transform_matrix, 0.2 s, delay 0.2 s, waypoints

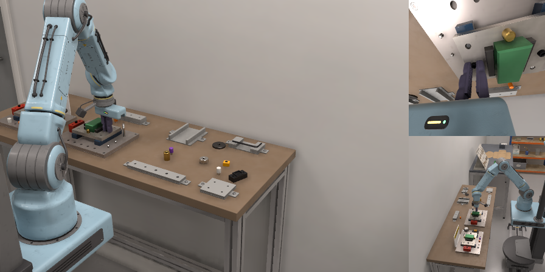R 514 189 55, 0 0 -100, 2 100 0, 8. Base. Camera -610 -850 743, 78 45 -43, 50 -87 0
matrix: -1.000 0.020 0.003 0.514 0.020 1.000 0.003 0.189 -0.003 0.003 -1.000 0.055; gripper: 0.008
base: 0.000 0.000 0.000

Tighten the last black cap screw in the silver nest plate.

matrix: -0.650 0.760 0.000 0.517 0.760 0.650 0.003 0.188 0.002 0.002 -1.000 0.055; gripper: 0.000
base: 0.000 0.001 0.000
